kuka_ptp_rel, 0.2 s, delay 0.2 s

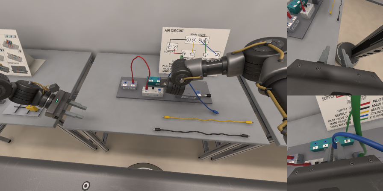R joints 87 13 -115 99 -59 -58 -9, 634 -99 115, 78 0 -63, 0 -100 0, 13. L joints 90 80 -115 121 -36 27 -137, 364 307 154, 0 -77 -64, -100 -1 0, 34. Torso joints 789. Base. Head 5 54. Camera 123 7 655, 58 5 -81, 8 -100 0

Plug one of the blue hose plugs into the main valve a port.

R: PTP_REL {A1 -0.07, A2 -0.05, A3 -0.07, A4 -0.11, A5 0.14, A6 -0.03, A7 -0.11}
R: GRIP(0.0)
L: PTP_REL {A1 -0.01, A2 0.06, A3 -0.02, A4 -0.05, A5 -0.01, A6 0.08, A7 -0.10}
